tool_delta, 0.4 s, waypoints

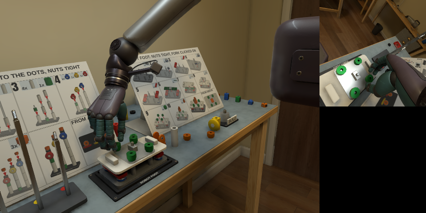R -124 246 485, 0 100 1, -35 1 -94, 29, tips 15 25 124, 24 68 126, 6 68 126, -10 40 66, -21 39 60. Base. Camera 329, -2 31 95, 100 6 0

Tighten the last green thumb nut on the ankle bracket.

R499500506498501425501i500500499m500500500r500500500l500500500 B500500500
